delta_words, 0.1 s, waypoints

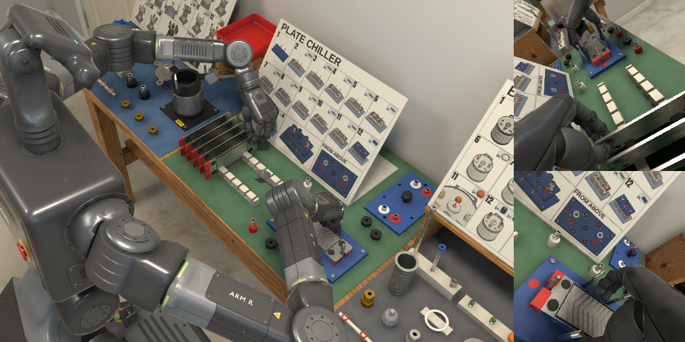R 139 1056 772, 4 100 -2, 76 -2 65, 59, tips 15 9 124, 24 84 126, 6 84 125, -10 43 56, -22 42 51. L -7 1049 1054, -11 99 -9, -65 -1 76, 2, tips 15 -38 125, 24 -54 126, 7 -54 126, -10 -40 66, -22 -39 59. Base. Camera 1103, 0 75 67, 100 0 0

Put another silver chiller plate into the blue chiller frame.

R left 2 up 41 away 3 tipaway 0 open 11t500492500i500508500m500508500r500500503l501498502 L right 0 tipaway 0 close 2t500496498i500502500m499501499r500500500l500500500 B500501499
